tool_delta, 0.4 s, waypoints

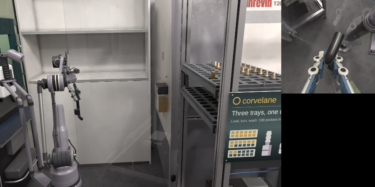R -369 375 1266, 40 88 -26, -54 0 -84, 15. Camera 1553, 0 27 96, 100 2 0

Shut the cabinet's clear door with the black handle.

R565531535503501496485
